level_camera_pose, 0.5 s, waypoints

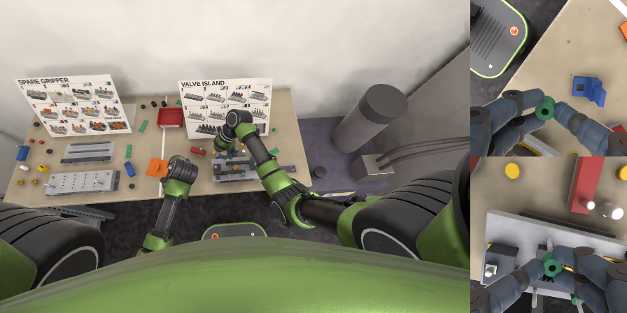R -35 853 368, 6 100 -7, 91 -3 42, 5, tips 0 -11 145, 12 11 146, -12 11 146. L -205 836 266, 0 100 0, -60 0 80, 5, tips 0 12 144, 12 -12 146, -12 -10 146. Base. Head -4 67. Camera 965, 0 92 39, 100 0 0
R491713342506600493591497542005t500500500i500500500m500500500 L449709316500600500440500580005t500500500i500500500m500500500 B500500500 E500500

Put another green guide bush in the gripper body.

R491717342508599493591496542000t500511495i500490496m500491496 L449709317500600500440500580000t500489495i500510496m500508497
